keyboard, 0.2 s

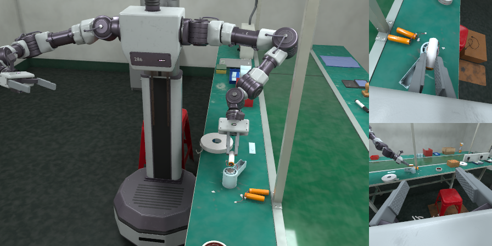R -505 491 1143, 88 7 -47, -44 -27 -86, 104. L 177 713 1053, -11 64 -76, -99 1 15, 18. Camera 1562, 0 48 88, 100 -1 0

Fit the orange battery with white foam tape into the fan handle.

L> d16 w16 e8 x17
